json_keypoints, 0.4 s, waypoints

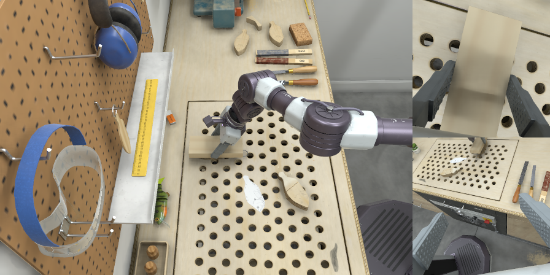R 425 -82 373, 21 76 -61, 96 -27 -2, 104. L 620 534 57, 31 31 -90, 71 -70 0, 69. Camera 61 1012 1086, 47 -37 -80, -68 -73 -5
{"right": {"points": [400.3, -173.9, 446.3, 365.5, -65.3, 374.0, 484.7, -99.3, 371.7]}, "left": {"points": [582.3, 496.7, 165.2, 651.4, 502.8, 57.5, 587.8, 565.6, 57.4]}}

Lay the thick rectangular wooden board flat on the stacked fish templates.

{"right": {"points": [399.4, -173.2, 446.5, 364.6, -64.4, 374.3, 483.8, -98.5, 372.0]}, "left": {"points": [589.5, 490.5, 137.2, 654.3, 500.5, 30.0, 601.4, 554.1, 29.4]}}
